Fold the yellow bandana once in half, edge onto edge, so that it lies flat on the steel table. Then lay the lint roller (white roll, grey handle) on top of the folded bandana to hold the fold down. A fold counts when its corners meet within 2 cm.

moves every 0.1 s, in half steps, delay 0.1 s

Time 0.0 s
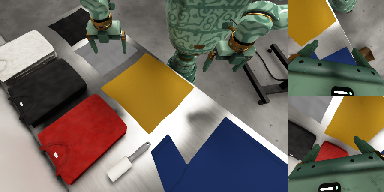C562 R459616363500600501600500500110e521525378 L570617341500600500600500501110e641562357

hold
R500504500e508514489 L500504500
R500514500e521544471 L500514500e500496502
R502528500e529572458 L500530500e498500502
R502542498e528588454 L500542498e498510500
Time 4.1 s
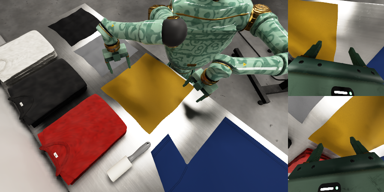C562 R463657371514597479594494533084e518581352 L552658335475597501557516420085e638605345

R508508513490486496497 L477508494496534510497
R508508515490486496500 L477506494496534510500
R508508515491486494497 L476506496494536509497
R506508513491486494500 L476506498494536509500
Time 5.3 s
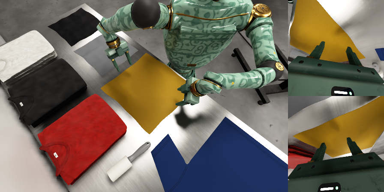C562 R468663379531588465579496561065e496570361 L537663332463591519479512403067e626624344

R506506513490486496500 L476506496494536509497
R508506513490488496500 L478506497494536509500
R506506511492490497496 L478506497496536510497
R506506511494492497500 L480506497496534510500
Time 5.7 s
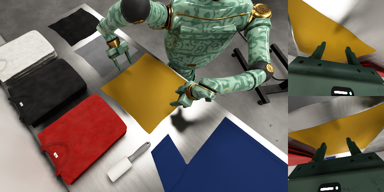C562 R469665382537585462573498568061e488569365 L532664331463589525454506411061e619627346

R505504509494492497500 L482506497496530510500
R503502507494494499500 L486504498495524507500
R503502507496494499500 L488502500497518506500
L494502499498510502500
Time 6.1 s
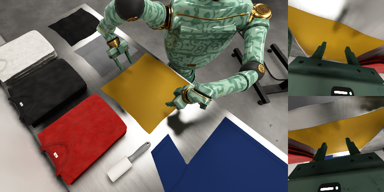C562 R470665383540583461570500572061e483568367 L529665330463588531437501423061e612629347

hold
hold
hold
hold
R498520502 L501518494
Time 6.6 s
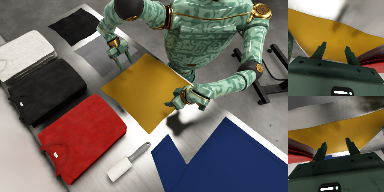C562 R470666384541583461569500573061e482568368 L528666330464588532435500424061e610629348

R496542501e468526495 L504536488
R496552499500502500500 L505546485
R496548499 L504544486500500502500
R498536502 L504534490
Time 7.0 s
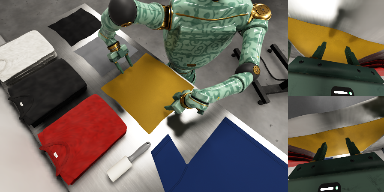C562 R470674383541582461569500572061e477573367 L529673328464588532435500424061e610632349

R500524502 L503524496
R500518500 L500516500
R500516502 L500514502
L500508500
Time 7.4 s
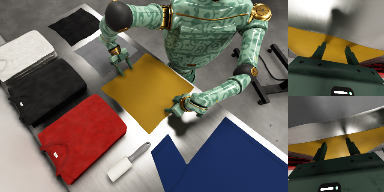C562 R469679384541582461569500572061e473578366 L529678327463588531435500424061e610635349

R500508500502500500497 L500504500
L500502500500500500497
hold
hold
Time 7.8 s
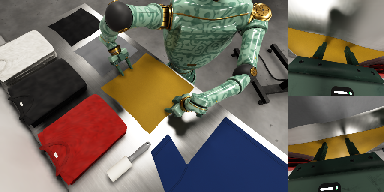C562 R469679384541583461569499572058e473578366 L530679327463587532435500424058e610636350

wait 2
R500506500500500500503
R500504500 L498504500500500498503
R500502500502500502497
hold
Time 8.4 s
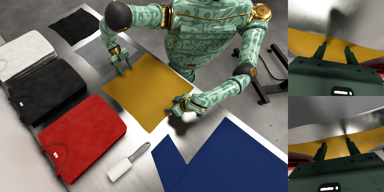C562 R469679384541582461570500572061e472578366 L529679327463587532435500424061e609636350

L500504500500500500497
hold
hold
hold
R500504498500500500503
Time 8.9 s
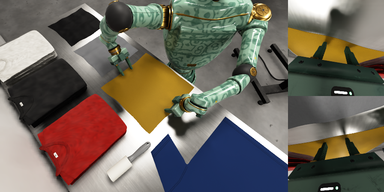C562 R469679384540583461570499572058e473578366 L529679327463587532434500425058e609636350

L500506500
L500506500498498500503
R500504500500498500497
L500506500500500498500
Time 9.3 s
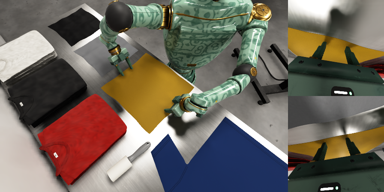C562 R469679384541583461570499572060e473578366 L529679327463587531435499424061e609636350

L500506500500502498497
hold
hold
R498504500500500500490 L502506498500498500490
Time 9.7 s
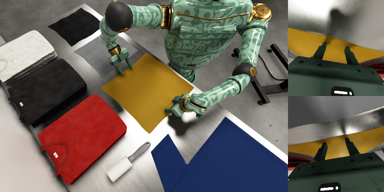C562 R469679384541583461569499572058e473578366 L529679327463587532434500425058e609636350

R498504502500500500490 L502506498500498500490
R500504500500500500493 L502506498500500500493
R500504498502500502490 L500506500498500498490
R500504500502500502492 L500506498498500498490
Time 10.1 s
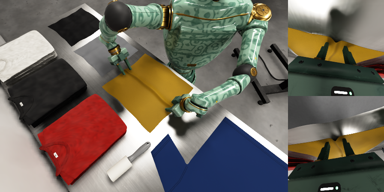C562 R469679384541582461569499572038e472578366 L529679327463587532435500424038e610636350

R498504500500500500490 L502506498500500498490
L502506498500500500490
R500504500500500500490 L500506500498500500490
R500504500
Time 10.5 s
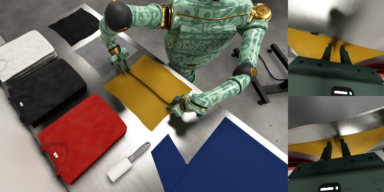C562 R469679384541582461569500572018e472578366 L529679327462587532435500424018e610636350

R498504500502500500491 L502506498500500498491
R500504500502500500491 L500506498500500498491
R500504498502500502495 L500506500500500498495
R500504500500498502495 L500506500498500498495
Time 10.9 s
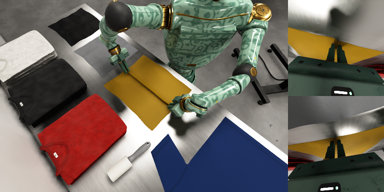C562 R469679384541583461570499572002e473578366 L529679327463587532435500424009e609636350

R498504500 L502506498498500498495
R498504500500500500500 L500506498
R500504498 L500506500500500500500
R498504500 L500504498
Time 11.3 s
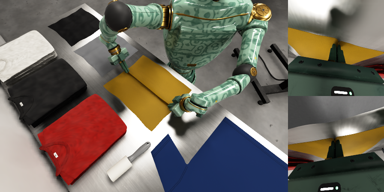C562 R469679384541582461569500572002e472578366 L529679327463587532435500424002e609636350

R498502500
R498500500 L500500498
R500498498 L500498500
hold
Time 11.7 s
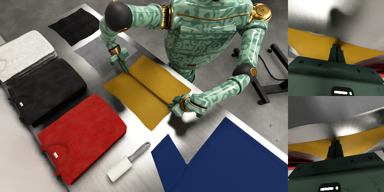C562 R469679384541582461569500572002e473578366 L529679327463587532435500424002e609636350

hold
hold
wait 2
R497476493500496500500 L503478496500496500500
R495452483500490500500 L504454490498490502500
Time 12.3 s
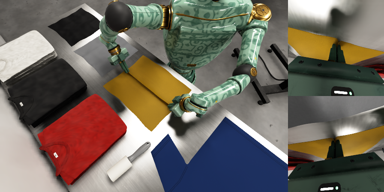C562 R469679384541583461569500572002e473578366 L529679327463587532435500424002e610636350

R492434472500486502500 L506436487498488502500
R490430464500486502500 L507430481498486502500
R485432453498484502500 L506432477498484502500
R482438447498484502500 L506438475497484504500
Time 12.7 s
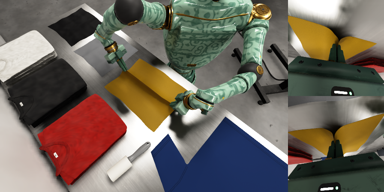C562 R468667378543583464563501578002e484570366 L530667324460587527441498419002e612630347

R481440440498484502500 L508442475497484504500
R482442436498484500500 L508442473495484503500
R482444436498484500500 L506444473496484501500
R482446436498486502500 L506448473498486502500
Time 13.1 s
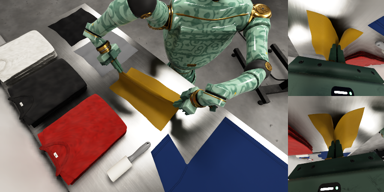C562 R464655365546583469553502585002e493564367 L532654318455587520451495413002e615623346

R483450432496486501500e511488508 L506450473497486504500
R483452430496486501500e503492507 L507452471497486504500
R483452430498488502500e500498502 L504452472498488502500
R483452430498488502500 L504452474498488502500
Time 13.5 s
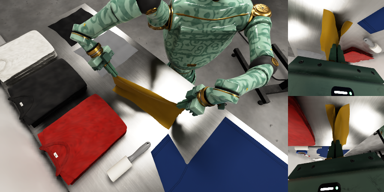C562 R460643349549583473543504590002e496562368 L533643312451586513462492408002e615615346

R484452433498488502500 L504452474496486501500
R486454437498488502500 L504454474496486501500
R488460447496490501500 L503460478498490502500
R490470460496492499500 L502470486498492502500
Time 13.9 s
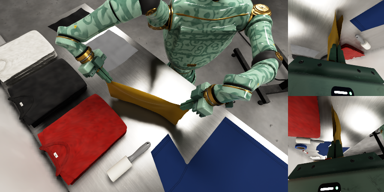C562 R456633335550583477534505594002e494563367 L534633306449586507470490405002e614609346

R495484479498496500500 L501482492
hold
hold
hold
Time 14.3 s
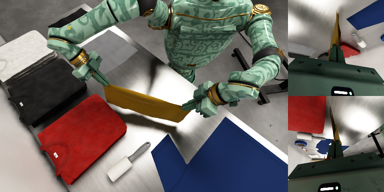C562 R456630331551583478532506595002e493564367 L534630304449586505473489404002e613607347

hold
hold
R500498502 L502498502
hold
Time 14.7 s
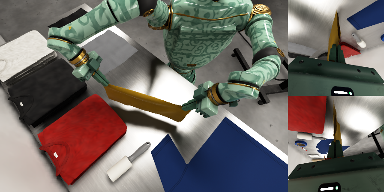C562 R456630331551583477532506595002e493564367 L534630304449586505473489404002e613607347

R497498504
hold
R500498502
hold
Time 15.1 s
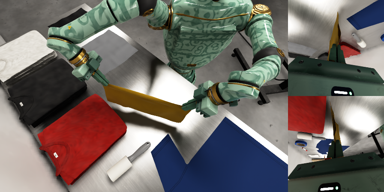C562 R455630331551583477532506595002e493564367 L534630305449586505473489404002e613607347

hold
hold
hold
hold
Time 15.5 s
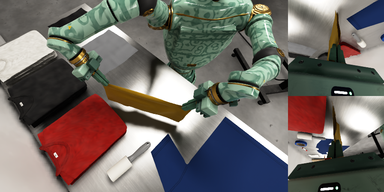C562 R455630331551583477532506595002e493563367 L534630305449586505473489404002e613607347

hold
hold
hold
hold
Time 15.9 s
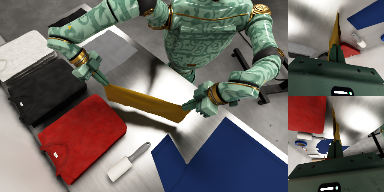C562 R455630331551583477532506595002e493563367 L534630305449586505473489404002e613607347

hold
hold
hold
R504516515498500502500 L506516515498500500500
R509532530496500501500 L512532528496500501500e551528486
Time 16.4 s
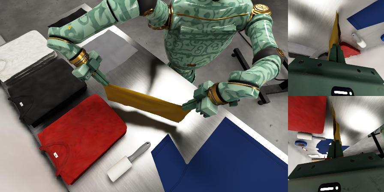C562 R455630331551583477532506595002e493563367 L534630305449586505473489404002e613607347

R514540539493500503500 L516542539496498501500
R513540543491500503500 L517542543494498501500
R512540549491500503500 L518542550494500499500
R514538551493500503500 L518540552494500499500
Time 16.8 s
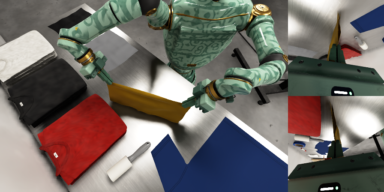C562 R458638338550582473532511594002e495563367 L536638311448585501474485405002e625614344

R514538549493500505500 L518540550494500499500
R515538547493498505500e496492510 L518540550494500501500
R515540547493498503500 L516540549494500499500
R514540549493500503500 L516540549494500499500
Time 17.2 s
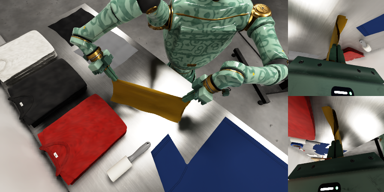C562 R461647348548582469532517593002e496562369 L540646321448585497474480405002e634621344

R512540549491500503500 L519542548496500499500
R515540547491500503500 L519542548496500499500
R515540547493500503500 L519542548494500499500
R513540547493500503500 L517542547494500499500
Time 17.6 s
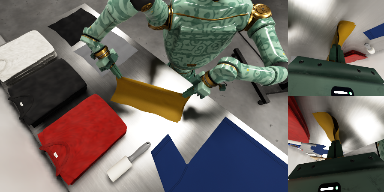C562 R465656359547580464531523592002e490562371 L543656332448585492474476406002e642627345

R513540547493500505500 L517542547494500499500
R513540547493500505500 L517542547494500499500
R512540549493500503500 L519542548494500499500
R512540549493500503500 L518542550494500499500
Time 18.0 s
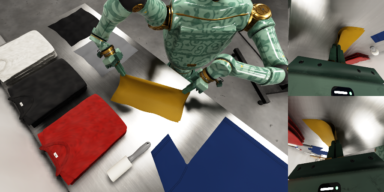C562 R468664368546579460531528591002e484563372 L546664341448585489474472407002e645632346

R512540549493500503500 L518540550494500499500
R513536547493500505500 L519536548494498499500
R513530545493500505500 L517530545494498499500
R510524538493500503500 L514524539494500499500
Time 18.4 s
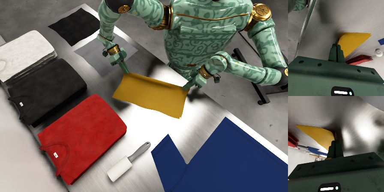C562 R471672377545578456530533589002e473567376 L549672351448584485475468409002e648637348

R504514523 L508514524
hold
hold
hold
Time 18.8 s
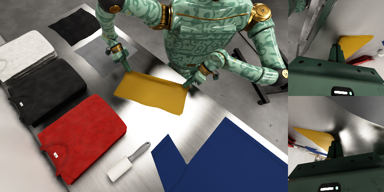C562 R473676383544577453530536588002e467569379 L551675356448584483475466410002e649640349

R498498502
R498498502500500502514 L502500500500500500514
hold
hold
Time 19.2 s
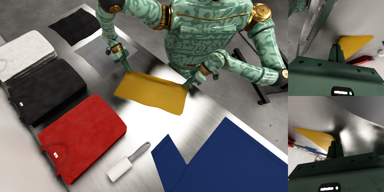C562 R473676383544577454529536588016e467569379 L551675356448584483475466410010e649640349

hold
R498500500500500500514 L500498502500500500514
hold
hold
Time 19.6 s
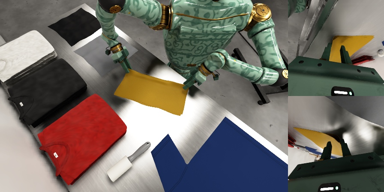C562 R473675383543577454529537588030e467569379 L551675356448584483475466410030e649640349

hold
R500498500500500500503 L500500500500500500503
hold
hold
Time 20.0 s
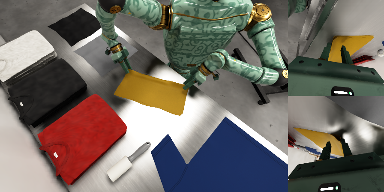C562 R473675383543577454529536588033e467569379 L551675356448584483475466410033e649640349

hold
R493480505 L508482499
R489458508e527476498 L517464497e513476496
R487442508e542474493 L521452493e517468495
R488438502e548472492 L526448492e521462495
